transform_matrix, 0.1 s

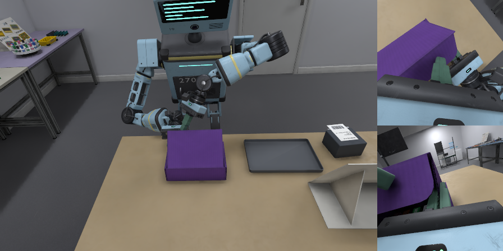R 556 -111 107, 100 -6 6, -5 -100 -7, 2. L 514 -51 166, 38 -45 -81, -77 -64 -1, 0. Base. Camera 1321 48 782, -80 -8 -60, -5 100 -6
right matrix: -0.065 -0.053 0.996 0.556 -0.062 -0.996 -0.057 -0.111 0.996 -0.065 0.061 0.107; gripper: 0.002
left matrix: 0.509 -0.772 0.380 0.514 -0.630 -0.635 -0.446 -0.051 0.586 -0.012 -0.810 0.166; gripper: 0.000
base: 0.000 0.000 0.000

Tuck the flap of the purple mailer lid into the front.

right matrix: -0.070 -0.056 0.996 0.556 -0.057 -0.997 -0.060 -0.111 0.996 -0.061 0.067 0.108; gripper: 0.000
left matrix: 0.515 -0.771 0.375 0.509 -0.633 -0.637 -0.441 -0.049 0.578 -0.011 -0.816 0.174
